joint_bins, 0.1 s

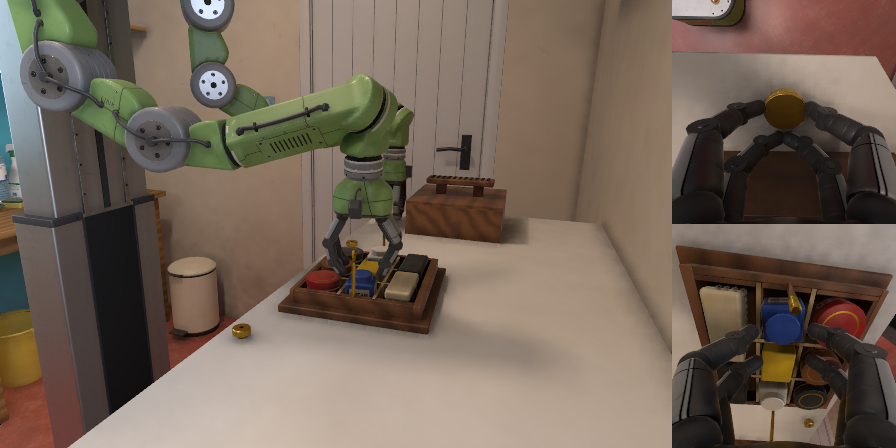R joints -15 8 38 59 137 134 -44, 535 -48 69, -3 10 -99, -98 -20 1, 48, tips 19 -32 146, 18 31 147, -18 32 146, -18 -31 146. L joints 37 1 46 52 138 122 10, 446 472 26, 0 0 -100, 1 100 0, 36, tips 18 27 146, 18 -25 146, -18 -5 146, -18 5 146. Torso joints 841. Base. Camera 763 -740 333, -36 90 -26, 93 37 0

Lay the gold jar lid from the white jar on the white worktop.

128 128 128 128 128 128 128 97 128 128 128 128 128 128 128 128 128 128 128 128 128 128 128 128 128 128 128 44 128 128 128 128 128 128 128 128 128 128 128 128 128 128 128 128
